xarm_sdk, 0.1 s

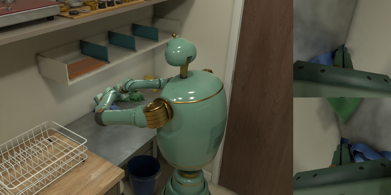R 693 -131 936, 72 0 -70, -70 0 -72, 2. L 677 61 938, 69 0 -73, 73 0 69, 2. Base. Camera -601 1160 1919, 54 -69 -48, -79 -61 -1
right.set_servo_cartesian([692.9, -130.7, 936.2, -134.1, 0.1, -89.9])
right.set_gripper_position(15)
left.set_servo_cartesian([677.1, 61.1, 938.3, 136.6, -0.1, 89.8])
left.set_gripper_position(16)
base.move(0.0, 0.0, 0.0)

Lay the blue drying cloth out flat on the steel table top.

right.set_servo_cartesian([676.3, -125.1, 963.5, -132.2, -0.1, -89.9])
right.set_gripper_position(0)
left.set_servo_cartesian([663.0, 72.4, 964.2, 133.8, 0.0, 89.8])
left.set_gripper_position(0)
base.move(0.0, -0.3, 0.0)
